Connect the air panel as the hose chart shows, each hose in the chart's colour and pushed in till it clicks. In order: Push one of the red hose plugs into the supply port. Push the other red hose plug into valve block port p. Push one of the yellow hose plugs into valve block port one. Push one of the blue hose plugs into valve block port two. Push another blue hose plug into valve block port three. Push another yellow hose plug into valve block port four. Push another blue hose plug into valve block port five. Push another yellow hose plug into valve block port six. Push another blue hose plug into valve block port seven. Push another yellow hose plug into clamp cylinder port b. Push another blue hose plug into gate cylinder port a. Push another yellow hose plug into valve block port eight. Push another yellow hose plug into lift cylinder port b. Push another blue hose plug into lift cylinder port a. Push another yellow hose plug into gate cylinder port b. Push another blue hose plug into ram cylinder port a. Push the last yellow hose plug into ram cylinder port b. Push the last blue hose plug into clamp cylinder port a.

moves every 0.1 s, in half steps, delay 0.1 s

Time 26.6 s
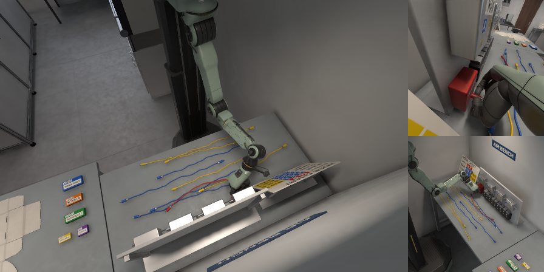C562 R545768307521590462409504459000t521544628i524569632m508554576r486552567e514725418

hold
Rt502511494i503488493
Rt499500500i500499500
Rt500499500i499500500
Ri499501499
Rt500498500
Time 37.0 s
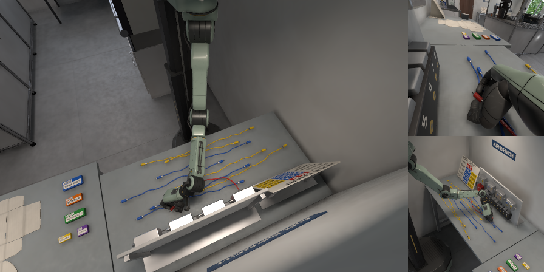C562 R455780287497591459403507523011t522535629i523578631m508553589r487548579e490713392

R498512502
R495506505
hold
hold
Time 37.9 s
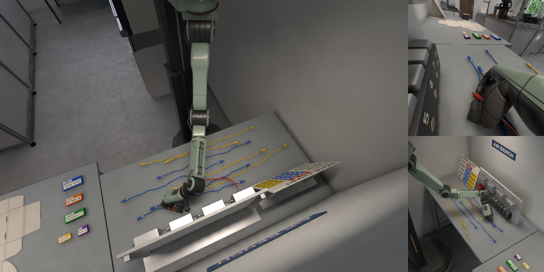C562 R455781287497591459403507523010t522535629i523576630m508553589r487548579e490713392

R504504510500500498500
hold
R500506502
hold
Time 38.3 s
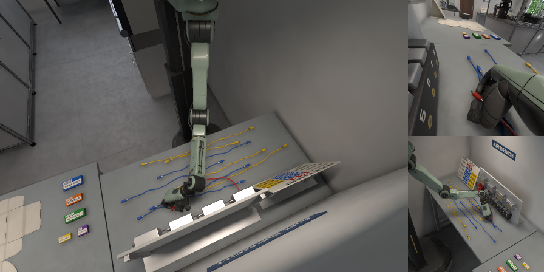C562 R455781288497591459403507523011t522535629i523577630m508553589r487548579e490714393

hold
hold
Rt500502499i500498500
Rt500504500i500495500
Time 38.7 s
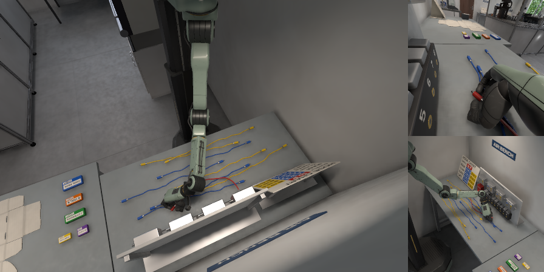C562 R455781288497591459403507523011t522535629i523577630m508553589r487548579e490714393

Rt500504500
Rt500503500i501495500
Rt500502500i501495500
Ri501494500
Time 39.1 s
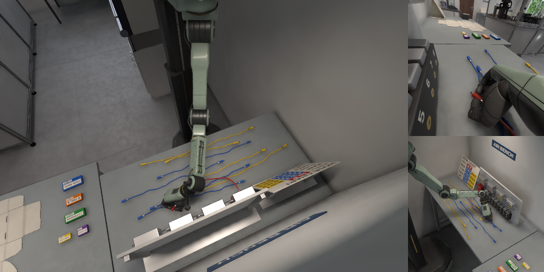C562 R455781288497591459403507523005t522539629i524574631m508553589r487548579e490714393

Rt500501500
Rt500499499i500498498
Rt501509495i502489494m500500498r500500498
Rt502518491i503482489m500500496r500500496
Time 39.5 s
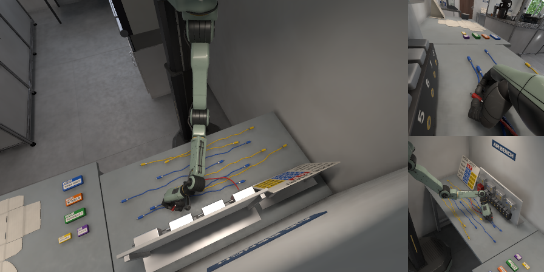C562 R455781288497591459403507523004t522539629i524572631m508553589r487548579e490714393

R502498502500496498500t503522488i504479487
R502474502500486500500m500500496r500500496
R503448508498480500500t503521488i500481488m500500496r500500497
R512434522498482500500i502480488m500500496r500500497
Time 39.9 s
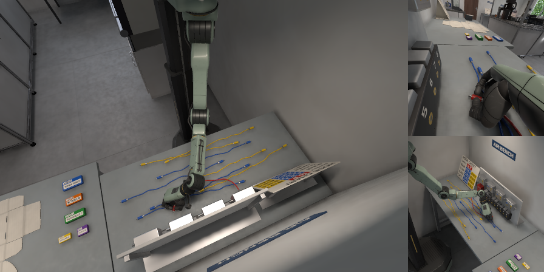C562 R456777289500591459402507516000t521542628i526568629m508553585r487549575e490716396

R520432535498484500500t504522487m500500496r500501497
R529430540498486500500m500500496r500501497
R534426545500486502500
R542422546500484502500m500500497r500501497
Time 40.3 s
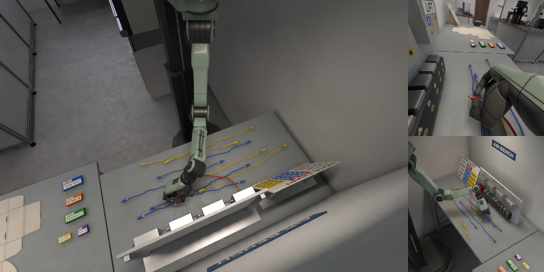C562 R461761296504590457400507504000t521542629i526568630m508553579r487549571e491722407

R552424546500484500500
R564430544500484500500m500501497
R575436538500484500500r500502499
R586450532500482500500
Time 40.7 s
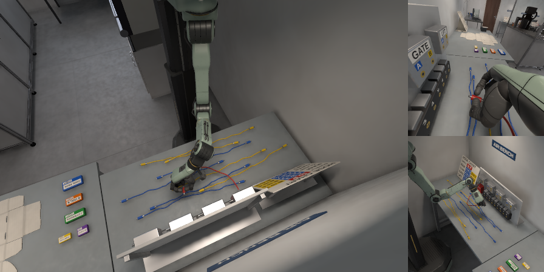C562 R473745306509590457400506492000t521542629i526568630m508553576r487550568e494726415

R596468527500482502500
R597496522500482502500
R596526518500480500500
R589552513500480500500
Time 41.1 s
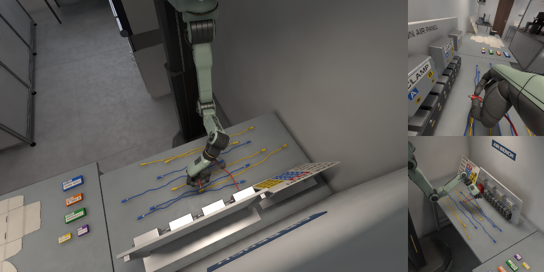C562 R494741312513590458402504479000t521542629i526568630m508554576r487552568e499728420

R578570507500482500500
R567578501500484498500
R560576494500484498500
R550568482498484500500
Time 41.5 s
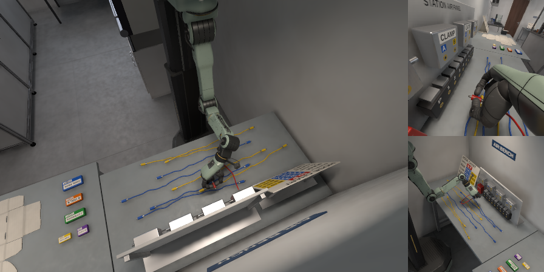C562 R510756313518590460406504466000t521542629i526568630m508554576r487552568e501730427

R539558465498488500500
R525538465500492498500
R511516482500496498500
R501502496
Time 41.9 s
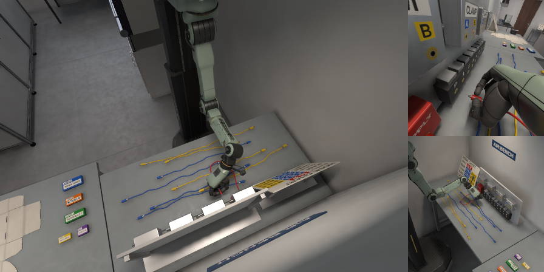C562 R518767307521590462409504459000t521542629i526568630m508554576r487552568e503729425

hold
R500500500
hold
hold
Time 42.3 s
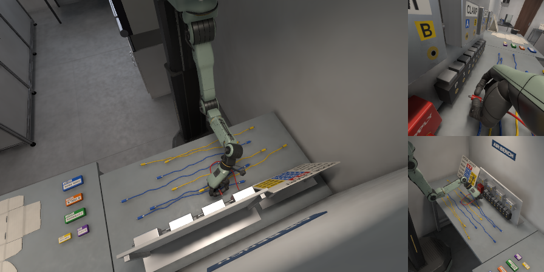C562 R518767307521590461409504458000t521542629i526568630m508554576r487552568e503729425

hold
hold
hold
hold
